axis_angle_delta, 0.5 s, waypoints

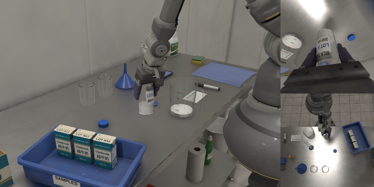R 462 103 148, 30 -13 -95, 43 90 1, 66. Camera -103 870 594, 55 -72 -42, -79 -61 1

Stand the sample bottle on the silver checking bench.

position: 3.2 1.2 -4.4; rotation: -0.53 -0.70 -0.47 8.3; gripper: 5.6
